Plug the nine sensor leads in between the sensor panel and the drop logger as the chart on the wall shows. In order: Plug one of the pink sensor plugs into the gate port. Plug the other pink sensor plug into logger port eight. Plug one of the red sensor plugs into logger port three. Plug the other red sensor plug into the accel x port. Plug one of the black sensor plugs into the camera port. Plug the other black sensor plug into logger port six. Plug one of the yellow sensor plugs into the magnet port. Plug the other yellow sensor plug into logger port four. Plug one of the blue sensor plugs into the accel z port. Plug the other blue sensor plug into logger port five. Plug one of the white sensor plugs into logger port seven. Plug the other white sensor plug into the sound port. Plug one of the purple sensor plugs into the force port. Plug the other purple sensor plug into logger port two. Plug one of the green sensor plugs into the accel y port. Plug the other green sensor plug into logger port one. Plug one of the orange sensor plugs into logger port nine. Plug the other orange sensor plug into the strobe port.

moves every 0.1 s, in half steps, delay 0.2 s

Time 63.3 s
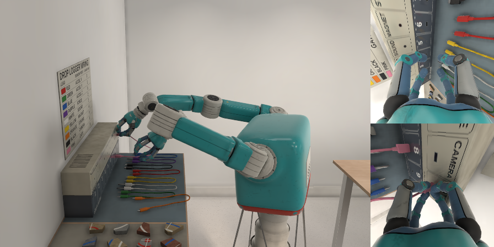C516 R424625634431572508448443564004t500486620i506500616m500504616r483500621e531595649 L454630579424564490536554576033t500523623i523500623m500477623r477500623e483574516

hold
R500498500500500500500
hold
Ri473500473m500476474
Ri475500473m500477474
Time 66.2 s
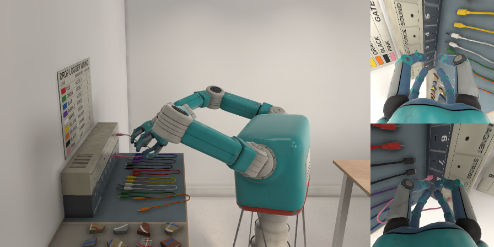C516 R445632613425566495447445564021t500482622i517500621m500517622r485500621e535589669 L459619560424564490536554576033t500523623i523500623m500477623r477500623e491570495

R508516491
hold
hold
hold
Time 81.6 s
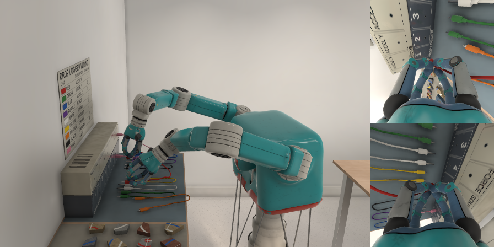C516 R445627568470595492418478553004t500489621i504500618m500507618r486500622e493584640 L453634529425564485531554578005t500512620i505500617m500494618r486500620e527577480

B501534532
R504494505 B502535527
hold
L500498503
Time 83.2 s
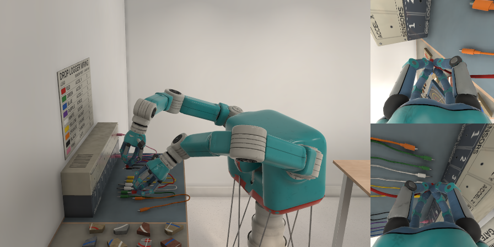C516 R449628551469594489413476543004t500489621i504500618m500507618r486500622e486584627 L461634512427564478523554581005t500512620i505500617m500494618r486500620e543577473

R496526501495520525500t500512493i489500492m500488492r521500486 L480488486500534500500
R502522493495520528500 L488484479500532500500
R501524489496518529500 L491486477500528500500
R495528488495518528500 L489490478500524500500
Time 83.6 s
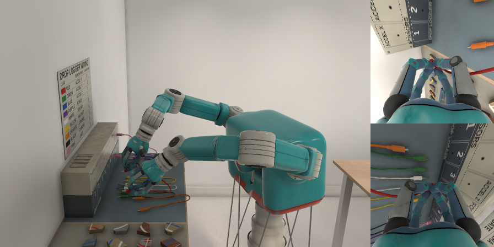C516 R446633552449585492427462557004t500489621i504500617m500507618r486500622e486584628 L455632510424564499545554571005t500512619i505500617m500494617r486500620e549578465

R494528490495518528500 L493490485500518500500
R495528494495516528500 L498492494500510500500
R493526495496512520500 L500494497
R490524495498508513500
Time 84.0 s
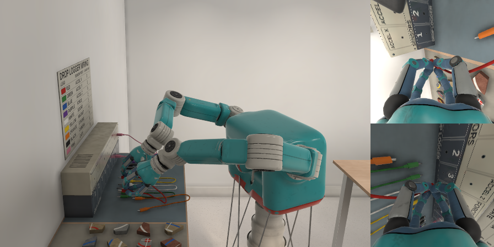C516 R444640550431572497445450567004t500489621i504500617m500507618r486500622e486587622 L453630507424564510554554564005t500512619i505500617m500494617r486500620e551578462

R483520499
R477516501
R474512501
R479510500
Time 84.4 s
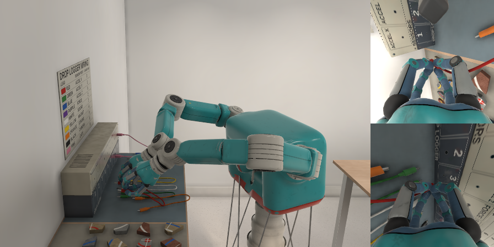C516 R441644549427568499450448570004t500489621i504500617m500507618r486500622e486590620 L453630506424565510554554564005t500512619i505500617m500494617r486500620e552578462

R487504500
hold
hold
hold
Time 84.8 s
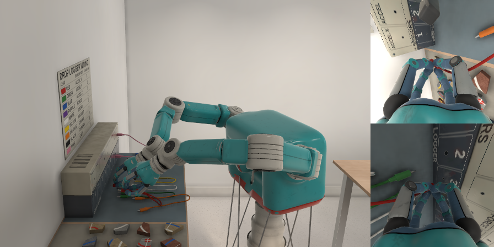C516 R436647549427568499450448569004t500489621i504500617m500507618r486500622e486592619 L453630507424565510554554564005t500512619i505500617m500494617r486500620e552578462

R492496499498496501500
R482496500500492503500
R476496499500492503500
R476496499500492503500
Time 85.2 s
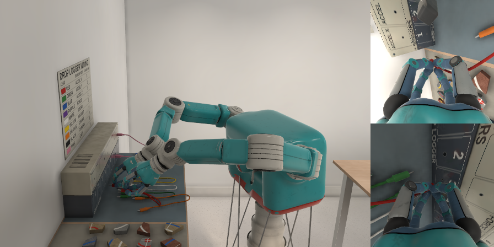C516 R434646549426567496449448568004t500489621i504500617m500507618r486500622e486593620 L453630507424565510554554564005t500512619i505500617m500494617r486500620e552578462

R479496500
R484496500
R493496501
Rt500514491i487500490m500485490r524500484
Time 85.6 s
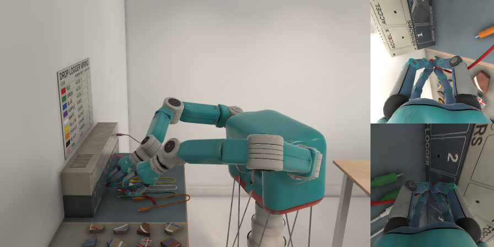C516 R430646548426567494447447566004t500489621i504500617m500507618r486500622e485594621 L453630507424565510554554564005t500512619i505500617m500494617r486500620e552578462

R498498501t500517489i483500487m500481486r528500480
Rt500520486i479500482m500477482r532500475
Rt500522483i476500478m500474478r535500470
Rt500525480i474500474m500471473r538500465
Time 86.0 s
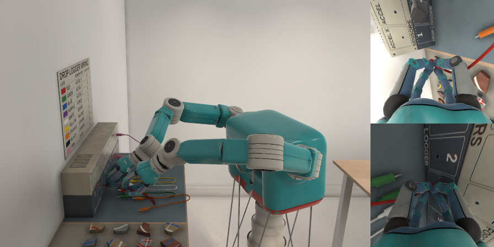C516 R429646548426567494447447566003t500490621i503500617m500507618r486500622e485594621 L453630507424565510554554564005t500512619i505500617m500494617r486500620e552578462

R498496501t500527476i471500469m500469468r540500459
R494496502m500469469r540500460
R490496501500500503500t500527477
R484498503500500506500i472500470
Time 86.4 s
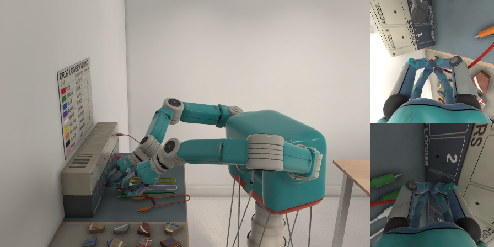C516 R429646548426567493446447566002t500490620i502500617m500506617r486500622e485594621 L453630507424565510554554565005t500512619i505500617m500494617r486500620e552578462

R480498504500500506500
R480496504500502506500
R477496504500502506500
R478496505
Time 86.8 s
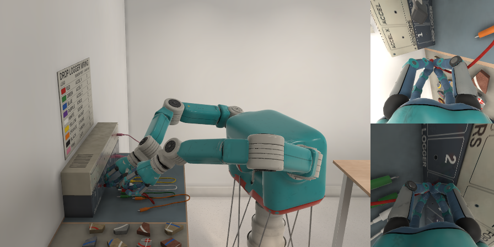C516 R428647548425565493447446566002t500491620i502500617m500506617r486500622e485595620 L453630507424564510554554564005t500512619i505500617m500494617r486500620e552578462

hold
hold
R494496502t500515490i484500487m500482487r525500484
R501496502t500501500i499500500m500499500r501500500
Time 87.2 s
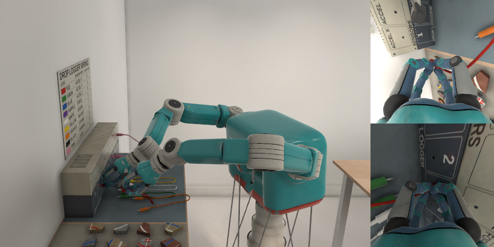C516 R427647548424565493448446566002t500490620i502500617m500506617r486500622e485595620 L453630507424564510554554565005t500512619i505500617m500494617r486500620e552578462

R503496500t500498500i501500500m500501500r499500500
R503498500t500497500i503500500m500502500r498500500
Rt500497500i504500500m500502499r498500500 L501498502
R504498502t500493501i510500502m500505501r495500500
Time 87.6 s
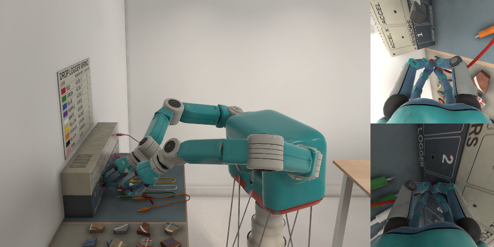C516 R427646548423564493449446566008t500488621i504500618m500510619r483500623e485594620 L453630506424565510554554565005t500512619i505500617m500494617r486500620e552578462

R515486503t500490502i513500504m500508503r493500500
R527472504t500489502i513500504m500509503r493500500 L500494503
R537468516500502497500t500494501i510500503m500508503r497500500 L490486516500496500500
R544474531499502493500t500498501i507500503m500506502 L478478532500490497500e471484537
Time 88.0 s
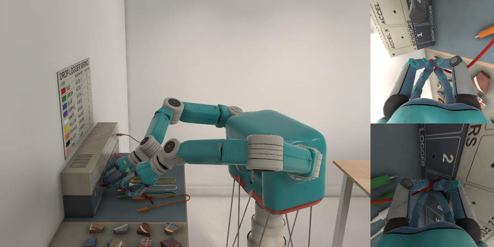C516 R430644548423564493449445566024t500479622i515500620m500516621r478500623e485592621 L453630507424565510554554565005t500512619i505500617m500494617r486500620e551578462

R548482556500502487500 L461468549499484496500
R550486578501502483500t500501500 L449462557499480496500
R551486582502502480500t500501500 L451468547499484496500
R550484578502502480500i501500500 L456482529500490497500
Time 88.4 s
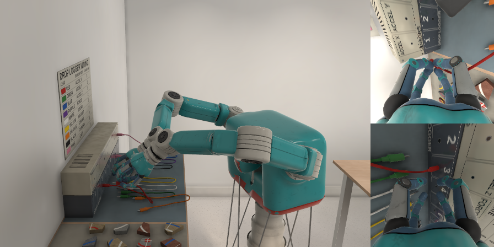C516 R439640557428569494446449567031t500477623i522500623m500522623r477500623e484588629 L446626514425566503549553569005t500512619i505500617m500494617r486500620e545576470

R551482575502502480500 L462498511
R550482578502502480500e510474573 L469510503
R550482578502502480500 L477510501500500500500
R551480575502502480500 L489508499
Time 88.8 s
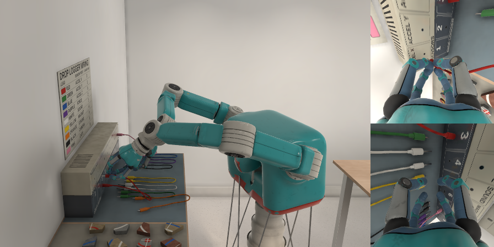C516 R450638575439579495440457567031t500477623i522500623m500522623r477500623e484582647 L436624520427568498546552572005t500512619i505500617m500494617r486500620e537577482

R551480575502504480500
R551482575502504480500 L500498500
R552484577502502480500
R552486579502502480500
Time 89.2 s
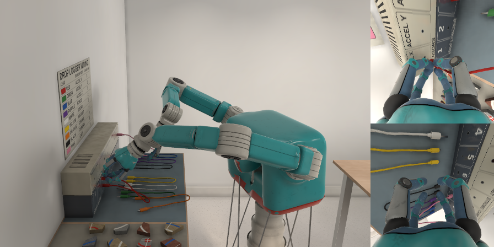C516 R461634592451587497435465568031t500477623i523500623m500522623r477500623e487578663 L434626519427568498546552572005t500512619i505500617m500494617r486500620e534579484

R549490576501502483500
R543492566503502485500e535492562
R528494539501502489500e523494536
hold
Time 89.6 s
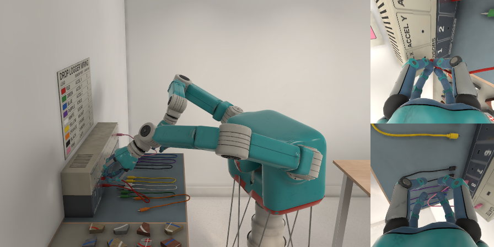C516 R472632609463593498432474569031t500477623i523500623m500522623r477500623e494577680 L434626520427568498546552572005t500512619i505500617m500494617r486500620e534579484

R500498500
hold
hold
hold
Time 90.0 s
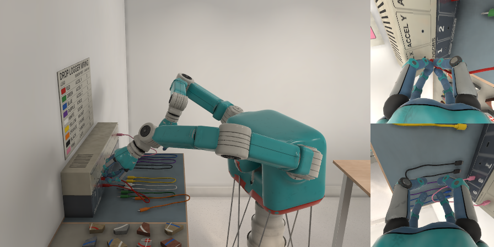C516 R475632612466594499432476569031t500477623i523500623m500522623r477500623e497576685 L433626519427568498546552572005t500512619i505500617m500494617r486500620e534579484

hold
hold
L503494500
hold
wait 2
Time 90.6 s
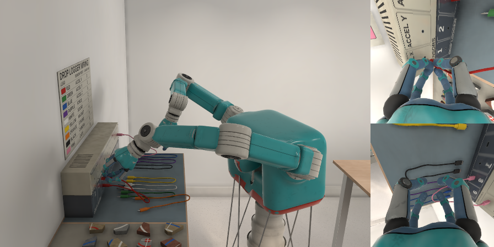C516 R474632612466594499432476569031t500477623i523500623m500522623r477500623e497576685 L434626519427568498546552572005t500512619i505500617m500494617r486500620e534579484

L497498500
L493498498500502500500
L490500501
L489498499
L489498499
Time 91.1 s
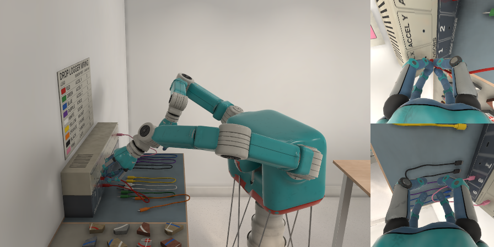C516 R474632612466594499432476569031t500477623i523500623m500522623r477500623e497576685 L433626519427568498546552572005t500512619i505500617m500494617r486500620e534579484

L489498499
hold
Lt500491495i489500493m500512492r517500489
Lt500487492i485500489m500516488r522500485
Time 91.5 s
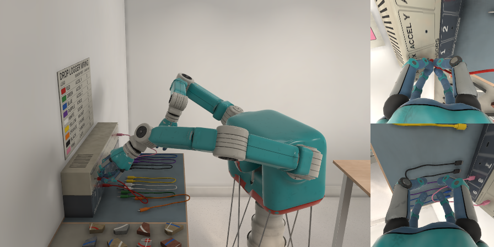C516 R475632612466594499432476569031t500477623i523500623m500522623r477500623e497576685 L430626519427568498547552572005t500512619i505500617m500494617r486500620e532581486

Lt500484490i481500485m500520484r526500481
L498496501t500482487i478500481m500523480r529500477
Lt500480485i475500477m500526476r532500472
Lt500478481i473500472m500529471r535500467
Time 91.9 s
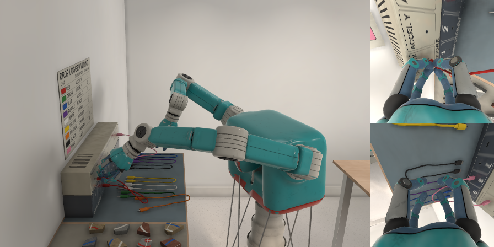C516 R475632612466594499432476569031t500477623i523500623m500522623r477500623e497576685 L430626519427568498547552572004t500511619i504500616m500494617r486500620e532581486

L494496500500502503500t500478482m500529472
L489498499i474500473
L483498499500500506500
L483498499
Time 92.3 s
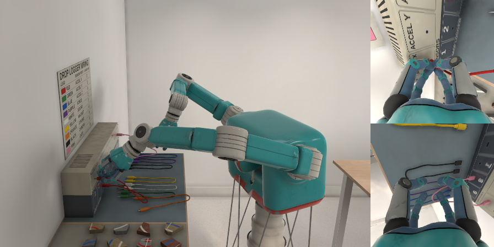C516 R475632612466594499432476569031t500477623i523500623m500522623r477500623e497576685 L429626519427568499547552572003t500511618i503500616m500494616r486500620e532582486

L480496496500500506500
L478498495501500507500
hold
hold
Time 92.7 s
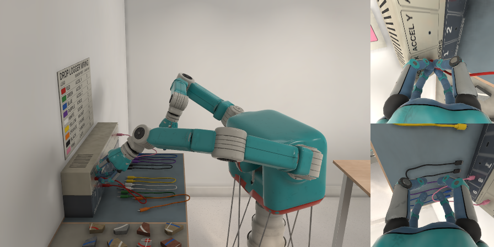C516 R475632612466594499432476569031t500477623i523500623m500522623r477500623e497576685 L427626519425566499546553571003t500510618i503500616m500494616r486500620e531583487

hold
L493496498t500488493i485500488m500517488r521500487
L500496500t500501500i499500500m500501500r501500500
L503496500t500502500i501500500m500499500r499500500
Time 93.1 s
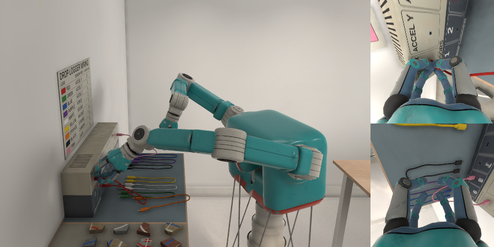C516 R475632612466594499432476569031t500477623i523500623m500522623r477500623e497576685 L427626519425566499545553572003t500510618i503500616m500494616r486500620e531583487

L501498502498500501500t500503500i502500500m500498500r498500500
Lt500503500i503500499m500498499r497500500
L503498500t500507502i510500502m500492502r494500501
L508492501t500511503i514500504m500489503r491500502
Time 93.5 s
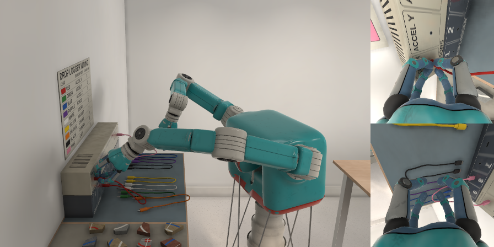C516 R474632612466594499432476569031t500477623i523500623m500522623r477500623e497576685 L427626519424565499545554571009t500513618i506500617m500491618r483500620e532582487

L516482500t500514504i514500505m500488504r490500502
L527472501t500507503i511500504m500490503r495500502
L535468504500498500500t500502502i507500503m500493503
L542474509500490500500i505500502
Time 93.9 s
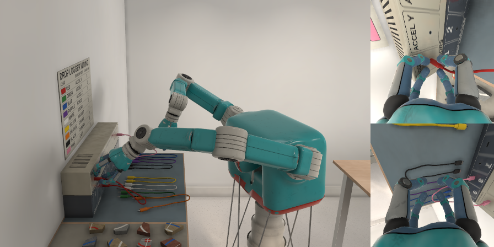C516 R474632612466594499432476569031t500477623i523500623m500522623r477500623e497576685 L429625519424565499545554571028t500523621i517500620m500482620r476500622e533581485

L543484516500480500500m500497501
L542490522500472500500e507466523
L540490526500470500500
L532490522500474500500
